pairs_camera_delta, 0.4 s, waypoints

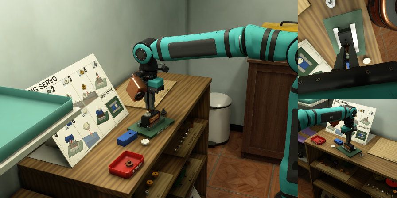R 5 27 1353, 5 91 42, 79 22 -57, 9. Camera 688, -4 -91 -42

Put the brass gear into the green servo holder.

position x=+0 y=+11 z=+5 rotation rx=-0.1 ry=-0.1 rz=+0.1 grip=-9
